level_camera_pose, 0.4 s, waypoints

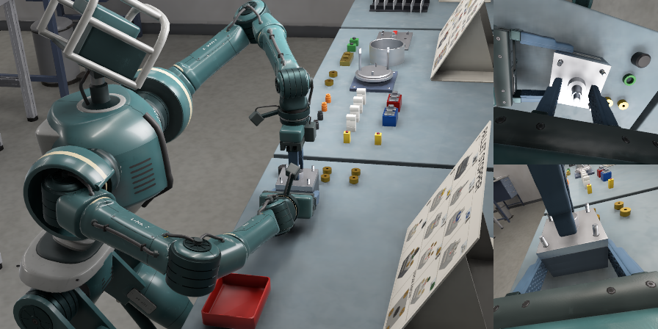R 46 917 1609, 22 29 93, 97 0 -23, 84. L 53 867 1638, 0 100 0, 23 0 97, 42. Base. Camera 943, -3 46 89, 100 7 0
R512729652522529593597500477084 L513717659500600500523500597042 B500500500

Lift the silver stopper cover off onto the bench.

R511729652523529593597500476074 L513718659500600500523500597042
